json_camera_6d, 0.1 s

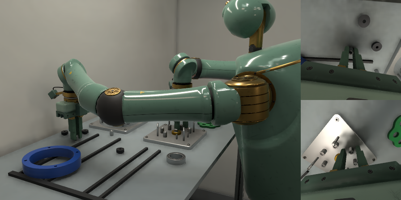R 109 90 1096, 0 97 23, 84 -13 53, 27. L -247 117 1031, 0 97 24, 61 -19 77, 12. Base. Camera 1195, 0 -97 -24
{"right": {"position": [0.109, 0.090, 1.096], "rotation": [-0.541, -0.196, 0.818, 0.841, -0.128, 0.525], "gripper": 0.027}, "left": {"position": [-0.247, 0.117, 1.031], "rotation": [-0.794, -0.143, 0.591, 0.608, -0.187, 0.772], "gripper": 0.012}, "base": [0.000, 0.000, 0.000]}

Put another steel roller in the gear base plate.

{"right": {"position": [0.109, 0.076, 1.092], "rotation": [-0.540, -0.196, 0.818, 0.841, -0.129, 0.525], "gripper": 0.027}, "left": {"position": [-0.246, 0.104, 1.027], "rotation": [-0.794, -0.144, 0.590, 0.607, -0.187, 0.772], "gripper": 0.000}, "base": [0.000, 0.000, 0.000]}
